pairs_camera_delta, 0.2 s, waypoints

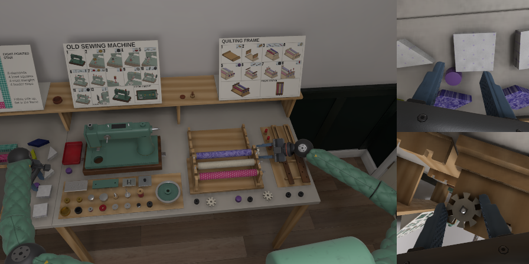R 303 97 1596, -91 10 41, 7 99 -7, 44. L -733 235 1476, -3 62 78, -19 77 -61, 49. Base. Camera 1391, 4 -62 -78

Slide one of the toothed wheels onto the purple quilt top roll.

R: position x=+1 y=+0 z=-1 rotation rx=+0.3 ry=+0.0 rz=+0.1 grip=-10 | L: position x=-26 y=-4 z=+7 rotation rx=-0.1 ry=-0.1 rz=+0.5 | base forward=+0 left=+0 turn_left=+0.0
